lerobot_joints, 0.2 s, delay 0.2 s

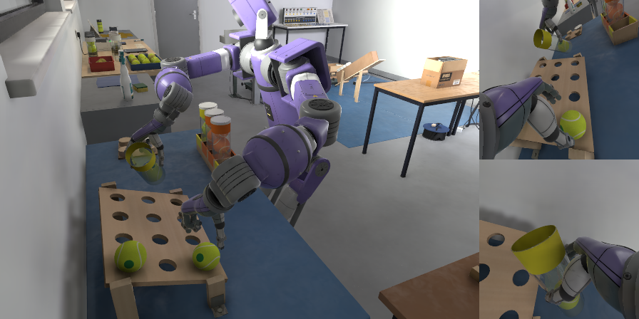R joints 107 -4 -91 80 47 -90 108, 539 148 189, 5 15 -99, 94 -35 0, 67, tips 15 6 125, 24 88 126, 6 88 126, -10 43 56. L joints 92 72 -72 54 123 -81 -87, 470 503 163, 0 0 -100, -46 89 0, 78, tips 15 0 124, 24 -93 125, 6 -93 126, -10 -40 66. Torso joints 456. Base. Camera 634 1078 668, -35 -81 -46, -92 40 0
{"right_j1.pos": 107.3, "right_j2.pos": -3.9, "right_j3.pos": -90.8, "right_j4.pos": 79.5, "right_j5.pos": 46.6, "right_j6.pos": -89.9, "right_j7.pos": 107.6, "right_grip.pos": 70, "right_thumb_x.pos": 15.0, "right_thumb_y.pos": 5.9, "right_thumb_z.pos": 124.6, "right_index_x.pos": 24.0, "right_index_y.pos": 88.1, "right_index_z.pos": 125.6, "right_middle_x.pos": 5.9, "right_middle_y.pos": 88.4, "right_middle_z.pos": 125.5, "right_ring_x.pos": -10.4, "right_ring_y.pos": 43.2, "right_ring_z.pos": 56.0, "left_j1.pos": 91.8, "left_j2.pos": 72.4, "left_j3.pos": -71.7, "left_j4.pos": 54.3, "left_j5.pos": 123.3, "left_j6.pos": -80.6, "left_j7.pos": -86.6, "left_grip.pos": 82, "left_thumb_x.pos": 15.3, "left_thumb_y.pos": 0.2, "left_thumb_z.pos": 124.2, "left_index_x.pos": 23.9, "left_index_y.pos": -93.2, "left_index_z.pos": 125.5, "left_middle_x.pos": 6.0, "left_middle_y.pos": -93.1, "left_middle_z.pos": 125.6, "left_ring_x.pos": -10.1, "left_ring_y.pos": -40.3, "left_ring_z.pos": 66.1, "t1.pos": 455.5, "forward.pos": 0.0, "left.pos": 0.0, "turn_left.pos": 0.0}

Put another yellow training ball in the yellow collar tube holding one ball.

{"right_j1.pos": 107.3, "right_j2.pos": -3.9, "right_j3.pos": -90.8, "right_j4.pos": 79.5, "right_j5.pos": 46.6, "right_j6.pos": -89.9, "right_j7.pos": 107.6, "right_grip.pos": 55, "right_thumb_x.pos": 17.4, "right_thumb_y.pos": 39.0, "right_thumb_z.pos": 119.6, "right_index_x.pos": 22.7, "right_index_y.pos": 70.7, "right_index_z.pos": 124.5, "right_middle_x.pos": 6.3, "right_middle_y.pos": 72.1, "right_middle_z.pos": 122.2, "right_ring_x.pos": -10.4, "right_ring_y.pos": 43.2, "right_ring_z.pos": 56.0, "left_j1.pos": 85.2, "left_j2.pos": 69.6, "left_j3.pos": -71.1, "left_j4.pos": 50.2, "left_j5.pos": 125.5, "left_j6.pos": -76.4, "left_j7.pos": -92.1, "left_grip.pos": 82, "left_thumb_x.pos": 15.4, "left_thumb_y.pos": 0.1, "left_thumb_z.pos": 124.3, "left_index_x.pos": 23.8, "left_index_y.pos": -93.8, "left_index_z.pos": 125.4, "left_middle_x.pos": 5.9, "left_middle_y.pos": -92.6, "left_middle_z.pos": 125.6, "left_ring_x.pos": -10.1, "left_ring_y.pos": -40.8, "left_ring_z.pos": 65.7, "t1.pos": 455.6, "forward.pos": 0.0, "left.pos": -0.1, "turn_left.pos": 0.0}
